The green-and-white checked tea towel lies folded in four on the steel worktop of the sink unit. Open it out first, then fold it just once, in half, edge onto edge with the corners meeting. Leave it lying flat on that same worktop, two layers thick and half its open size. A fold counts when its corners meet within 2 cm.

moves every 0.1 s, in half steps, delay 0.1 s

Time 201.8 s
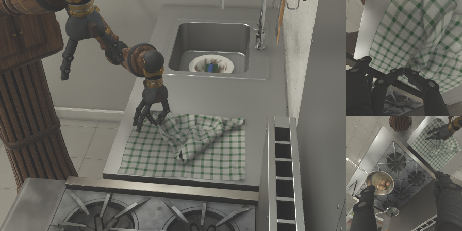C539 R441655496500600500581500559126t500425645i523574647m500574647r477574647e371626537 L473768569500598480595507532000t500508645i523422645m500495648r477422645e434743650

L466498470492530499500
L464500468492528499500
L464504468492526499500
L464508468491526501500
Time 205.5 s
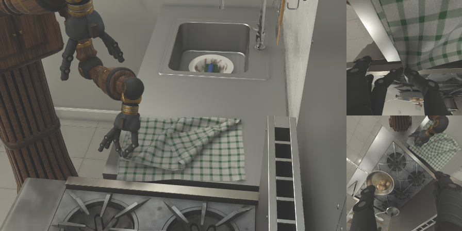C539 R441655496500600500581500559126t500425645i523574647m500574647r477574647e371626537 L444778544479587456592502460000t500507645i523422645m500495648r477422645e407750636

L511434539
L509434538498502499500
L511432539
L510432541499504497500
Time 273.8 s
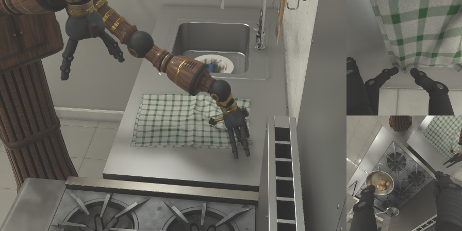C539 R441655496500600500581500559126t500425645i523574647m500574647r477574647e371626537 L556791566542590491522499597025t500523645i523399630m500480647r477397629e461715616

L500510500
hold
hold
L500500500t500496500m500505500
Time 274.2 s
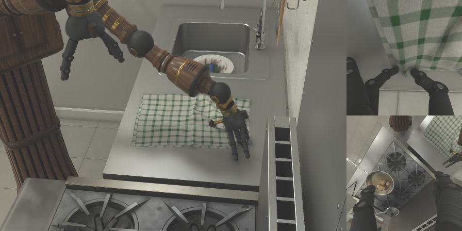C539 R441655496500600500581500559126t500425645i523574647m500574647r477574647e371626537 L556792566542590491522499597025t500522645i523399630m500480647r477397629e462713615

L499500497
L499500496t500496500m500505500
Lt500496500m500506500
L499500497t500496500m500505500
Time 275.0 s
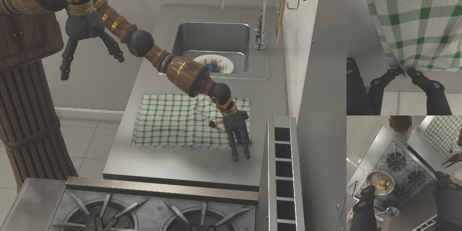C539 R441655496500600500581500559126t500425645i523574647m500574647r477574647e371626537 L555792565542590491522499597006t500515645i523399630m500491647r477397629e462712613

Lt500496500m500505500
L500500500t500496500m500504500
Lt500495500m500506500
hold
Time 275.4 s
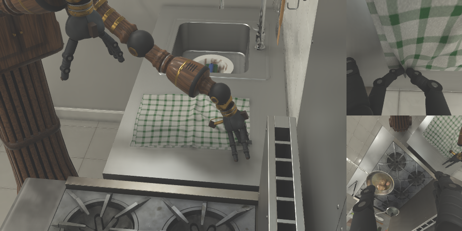C539 R441655496500600500581500559126t500425645i523574647m500574647r477574647e371626537 L555792565542590491522499597001t500513645i523399630m500494647r477397629e462712614

Lt500498499i500499499m500504498
Lt500492497i500501500m500511495r500502502
Lt500488495i500503503m500517491r500505504
L500498500t500486494i500506505m500520490r500506505
L497486501i500506505r500506505
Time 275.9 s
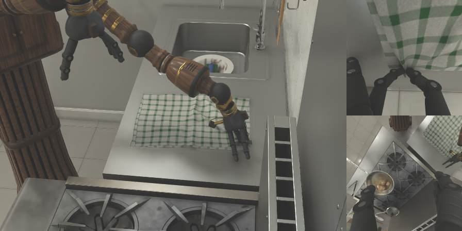C539 R441655496500600500581500559126t500425645i523574647m500574647r477574647e371626537 L555792565542590491522499597000t500512646i523402633m500495648r477400631e462712613

L493470502i500507505r500506505
L489458503i500506504r500507505
L487452502501500504500i500504503r500507505
L484450499502500507500r500507504
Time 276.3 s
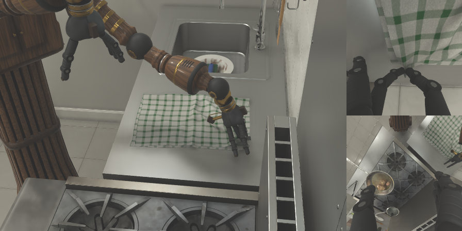C539 R441655496500600500581500559126t500425645i523574647m500574647r477574647e371626537 L553786565542590491522499597000t500512646i523412641m500495648r477408637e460718618

L482448496501500509500i500498499r500507504
L482450492i500499499r500507504
L486456485501500504500r500507504
L492484479500500500500r500507504
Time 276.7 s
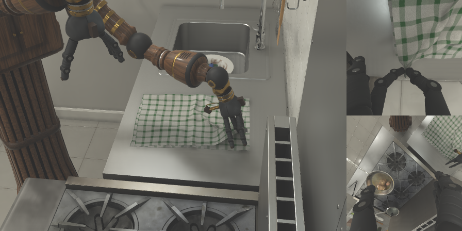C539 R441655496500600500581500559126t500425645i523574647m500574647r477574647e371626537 L550775564538592492522500597000t500512646i523412640m500496648r477415642e460719621

L499510477499500496500i500503501r500506503
L502532480500500494500i500504502
L507542483498500493500i500505503
L506542487498500493500i500506503
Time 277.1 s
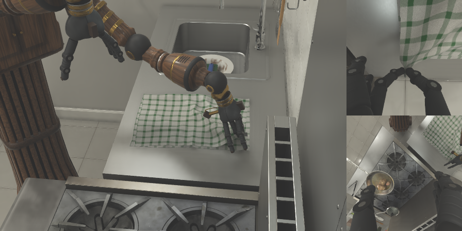C539 R441655496500600500581500559126t500425645i523574647m500574647r477574647e371626537 L550778559540591492522499597000t500512646i523415642m500496648r477422645e459718617

L505536491
L504532495499500497500i500503501
L504528495i500503501
L503526497i500503501
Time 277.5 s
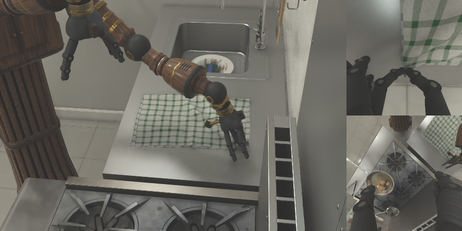C539 R441655496500600500581500559126t500425645i523574647m500574647r477574647e371626537 L551786557543590491522500597000t500512646i523420644m500496648r477422645e459716613

L503524497
L503516499
hold
hold
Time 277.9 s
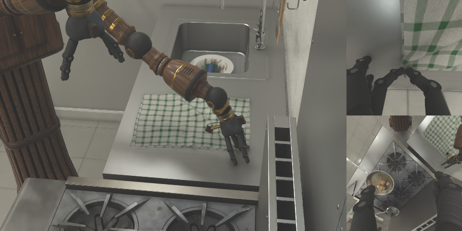C539 R441655496500600500581500559126t500425645i523574647m500574647r477574647e371626537 L552791557543590491522500597000t500512646i523422645m500496648r477422645e460711609

hold
Lt500489495i500498499m500516491r500498499
L500502500t500497497i500489494m500504495r500488494
L498502499t500505499i500484491m500491499r500486492
L496496499t500509500i500481488m500486500r500483490
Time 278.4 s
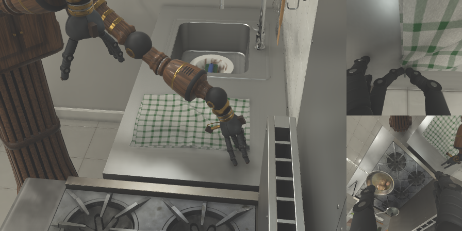C539 R441655496500600500581500559126t500425645i523574647m500574647r477574647e371626537 L552791557543590491522500597000t500512645i523417642m500494647r477416642e460711609

L497484501t500510500i500483488m500485500r500487491
L497470503t500507500m500491500r500488491
L495462503t500503500
L491460501502502501500
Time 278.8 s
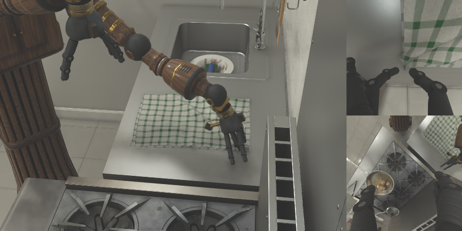C539 R441655496500600500581500559126t500425645i523574647m500574647r477574647e371626537 L551787557543590491522500597022t500521645i523398630m500481646r477400631e459715611

L476450503506508506500
L456444507511514510500
L443458509511520510500
L438478510511524510500
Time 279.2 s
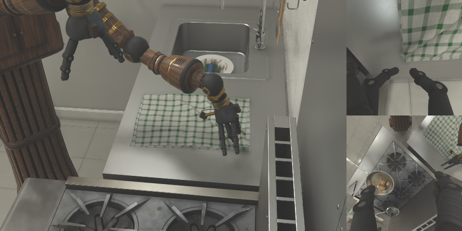C539 R441655496500600500581500559126t500425645i523574647m500574647r477574647e371626537 L544776558538592492530495595023t500521645i523397629m500481646r477398630e457720617

L433492512510526509500
L429498511508528507500
L429502511508530507500
L427504510508532507500
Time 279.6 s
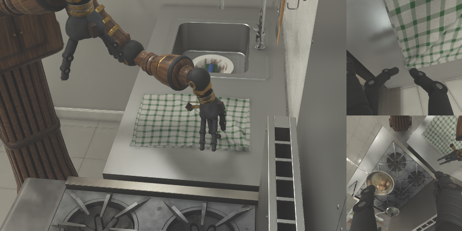C539 R441655496500600500581500559126t500425645i523574647m500574647r477574647e371626537 L529774560531595492549491587023t500521645i523397629m500481646r477398630e451729624

L427504510506532506500
L427502510506532506500
L427502510507534504500
L427502510505536504500
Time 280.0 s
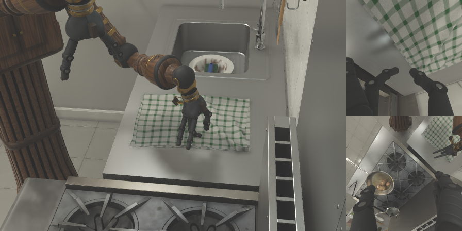C539 R441655496500600500581500559126t500425645i523574647m500574647r477574647e371626537 L513775562525596490569489571023t500521645i523397629m500480646r477398630e445736632

L427502510504536506500
L429502511504534506500
L429502511504534506500
L429502511504536506500
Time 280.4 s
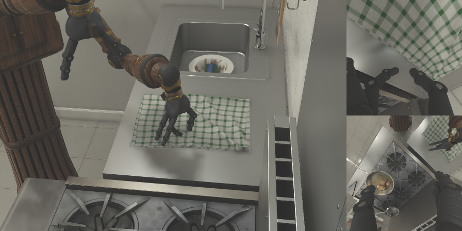C539 R441655496500600500581500559126t500425645i523574647m500574647r477574647e371626537 L497775565519597487586490549023t500521645i523397629m500480646r477398630e438741638

L427502510504536506500
L427502510504536506500
L429500511503534505500
L430502509502534507500
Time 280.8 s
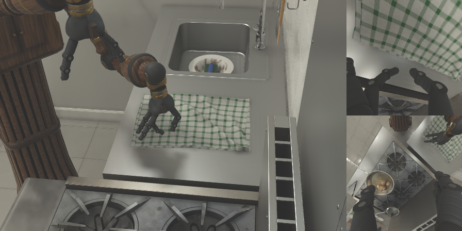C539 R441655496500600500581500559126t500425645i523574647m500574647r477574647e371626537 L481776567512598486597492523023t500521645i523397629m500480646r477398630e430745643

L430502509502536507500
L427502510501536509500
L427502510501534509500
L434500508499532508500
